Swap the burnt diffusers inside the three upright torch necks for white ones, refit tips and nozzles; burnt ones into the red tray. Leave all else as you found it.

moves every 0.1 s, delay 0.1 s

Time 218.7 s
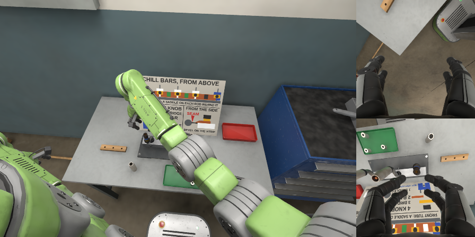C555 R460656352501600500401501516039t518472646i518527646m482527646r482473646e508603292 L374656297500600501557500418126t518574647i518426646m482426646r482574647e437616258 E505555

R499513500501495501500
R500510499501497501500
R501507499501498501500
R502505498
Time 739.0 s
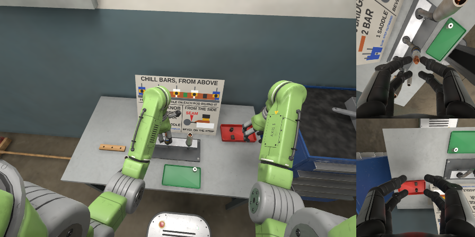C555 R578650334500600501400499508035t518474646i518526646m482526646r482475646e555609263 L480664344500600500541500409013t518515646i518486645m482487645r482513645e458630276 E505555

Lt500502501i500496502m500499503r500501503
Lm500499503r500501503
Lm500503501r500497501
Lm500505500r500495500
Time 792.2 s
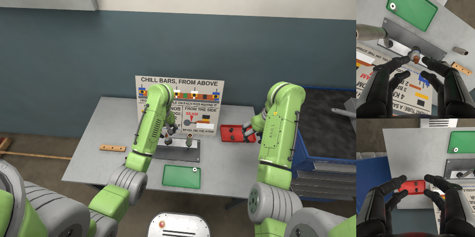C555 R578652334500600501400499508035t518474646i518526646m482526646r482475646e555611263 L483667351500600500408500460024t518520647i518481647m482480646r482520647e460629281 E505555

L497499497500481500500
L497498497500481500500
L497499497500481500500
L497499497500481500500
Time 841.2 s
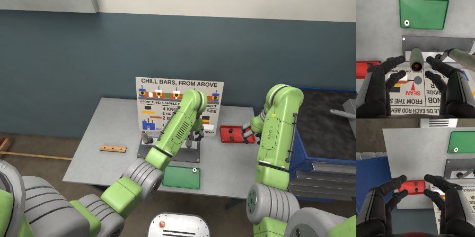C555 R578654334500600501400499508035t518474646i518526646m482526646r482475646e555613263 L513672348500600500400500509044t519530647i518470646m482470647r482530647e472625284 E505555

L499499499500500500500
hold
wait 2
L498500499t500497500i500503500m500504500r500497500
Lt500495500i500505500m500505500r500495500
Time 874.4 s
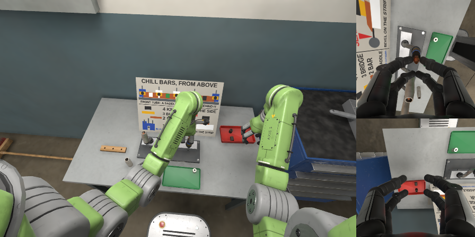C555 R578654334500600501400499508035t518474646i518526646m482526646r482475646e556614263 L508669343500600500506500400013t518515645i518487645m482493647r482507646e470632281 E505555

Lt500507500i500494500m500491500r500509500
Lt500506501i500492501m500488500r500511500
Lt500503502i500495502m500490501r500510501
Lt500499501
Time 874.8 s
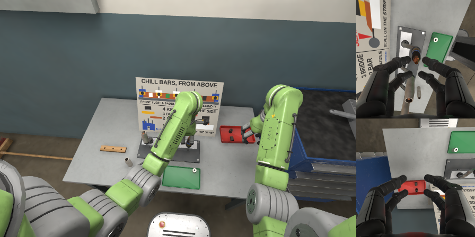C555 R578655334500600501400499508035t518474646i518526646m482526646r482475646e555614264 L507669343500600500506500400025t518521645i518481645m482484646r482516646e469632281 E505555

L499499499500502500500
L499499500500505500500
L499499501500510500500m500499500
L499499502501516500500
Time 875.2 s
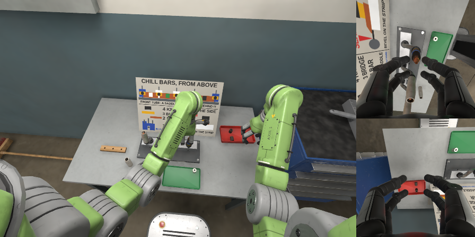C555 R578654334500600501400499508035t518474646i518526646m482526646r482475646e555614264 L507669344500600500501500400024t518520646i518480647m482481647r482520647e469632281 E505555

L499500502501518500500
L500500502500519500500
L500499501500519500500
L500499502500519500500
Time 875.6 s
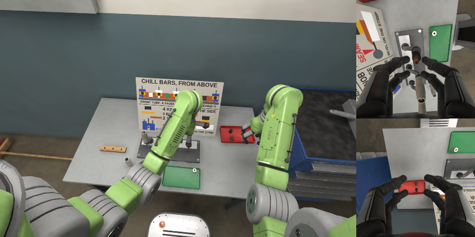C555 R578654334500600501400499508035t518474646i518526646m482526646r482475646e555614264 L508669345500600500473500404024t518520646i518480647m482480647r482520647e470631282 E505555

L501500502500519500500
L501499502500519499500
L500499501500519500500
L501499500500519500500
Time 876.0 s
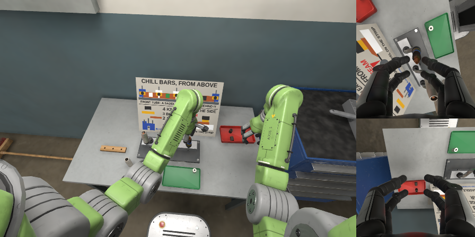C555 R578655334500600501400499508035t518474646i518526646m482526646r482475646e555614264 L508669346500600500447500415024t518520646i518480647m482480647r482520647e470630283 E505555

L502499501500519500500
L501499501500519500500
L501499501500519500500
L502499501500519500500
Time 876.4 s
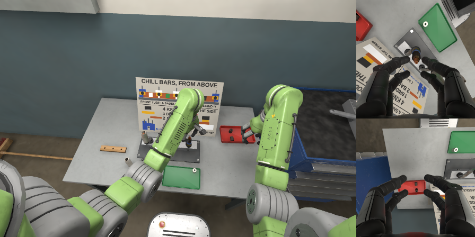C555 R578654334500600501400499508035t518474646i518526646m482526646r482475646e555614264 L509669347500600500425500434024t518520646i518480647m482480647r482520647e471629284 E505555

L502499501500519499500
L501499500500518499500
L501499499501518500500
L502499499501519500500
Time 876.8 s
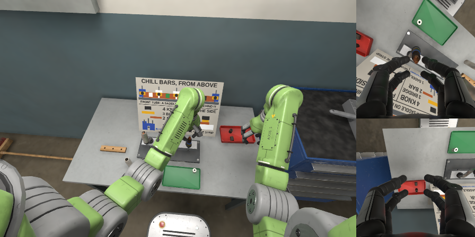C555 R578655334500600501400499508035t518474646i518526646m482526646r482475646e555614263 L510669348500600500409500458024t518520646i518480647m482480647r482520647e471628284 E505555

L503500500500519500500
L503500500500519500500
L502500499500519500500
L502499499500519500500
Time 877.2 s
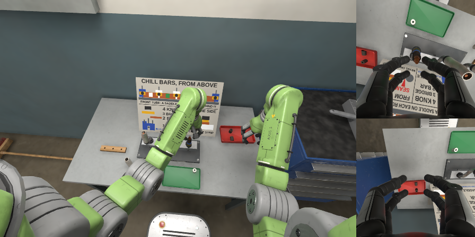C555 R578655334500600501400499508035t518474646i518526646m482526646r482475646e555614264 L512669348500600500401500487024t518520646i518480647m482480647r482520647e472627285 E505555

L502499499500518500500
L502499499500518500500
L502500499500519500500
L502500499500519500500
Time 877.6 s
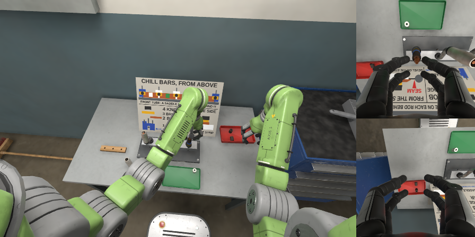C555 R578654334500600501400499508035t518474646i518526646m482526646r482475646e555614263 L513669348500600500401500515024t518520646i518480647m482480647r482520647e473626285 E505555

L502499498500519500500
L502499498500519499500
L502499498500519499500
L501499498501519500500
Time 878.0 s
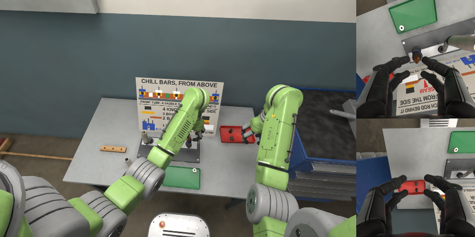C555 R578655334500600501400499508035t518474646i518526646m482526646r482475646e555614263 L515669348500600499410501543024t518520646i518480647m482480647r482520647e473625285 E505555

L501499497501518500500
L501499497500518500500
L502499497500519500500
L501500497500519500500
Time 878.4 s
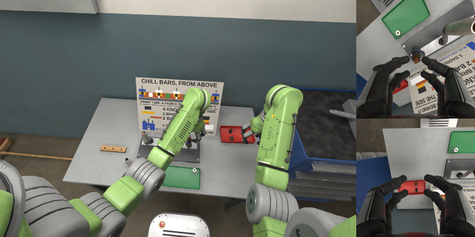C555 R578654334500600501400499508035t518474646i518526646m482526646r482475646e555614264 L516669347500600500426500567024t518520646i518480647m482480647r482520647e473624284 E505555

L501500497500519500500
L501499496500519500500
L501499496500519500500
L500499496500519500500
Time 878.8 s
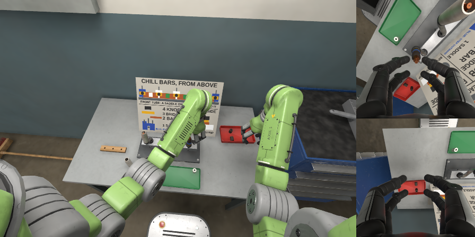C555 R578655334500600501400499508035t518474646i518526646m482526646r482475646e555614263 L517669345500600500448500586024t518520646i518480647m482480647r482520647e473624284 E505555

L500499496500518500500
L500499496500518500500
L500499497500519500500
L500499497500519500500
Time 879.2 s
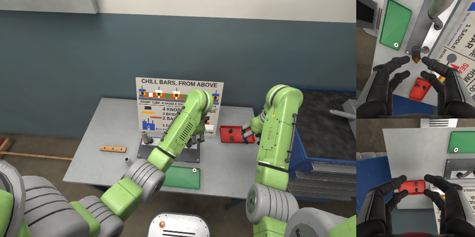C555 R578654334500600501400499508035t518474646i518526646m482526646r482475646e555614264 L517669344500600500475500597024t518520646i518480647m482480647r482520647e473623283 E505555

L500499496500519500500
L499500495500519500500
L499500496500519499500
L499499496500519499500
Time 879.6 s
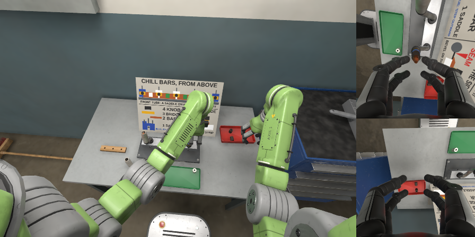C555 R578655334499600501400499508035t518474646i518526646m482526646r482475646e555614264 L517669343500600500504500600024t518520646i518480647m482480647r482520647e473622282 E505555

L498500496500519500500
L498499497500518500500
L498499497500518500500
L497499497500519500500
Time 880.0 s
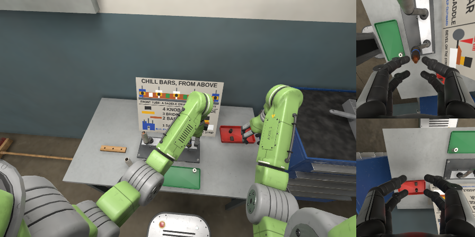C555 R578655334500600501400499508035t518474646i518526646m482526646r482475646e555614264 L517669342500600499532501595024t518520646i518480647m482480647r482520647e472622281 E505555

L497500496500519500500
L497499496500519500500
L497500496500519500500
L497500497501519500500
